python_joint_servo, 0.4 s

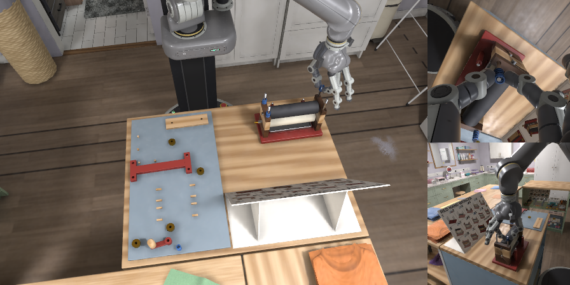R joints -18 35 45 96 -48 70 23, 423 440 196, 3 1 -100, 87 50 3, 9, tips 0 -16 175, 30 95 176, 0 16 177, -30 94 176. Torso joints 806. Base. Camera 1158 -5 1055, -54 4 -84, 13 99 -4
arm.servo_j([-0.313, 0.607, 0.781, 1.675, -0.842, 1.227, 0.396])
arm.gripper.move(0.009)
arm.move_thumb(0.000, -0.016, 0.175)
arm.move_index(0.030, 0.095, 0.176)
arm.move_middle(0.000, 0.016, 0.177)
arm.move_ring(-0.030, 0.094, 0.176)
torso.move(0.806)
base.move(0.000, 0.000, 0.000)

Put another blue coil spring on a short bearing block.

arm.servo_j([-0.321, 0.633, 0.764, 1.693, -0.849, 1.178, 0.428])
arm.gripper.move(0.000)
arm.move_thumb(0.000, -0.005, 0.170)
arm.move_middle(0.000, -0.001, 0.170)
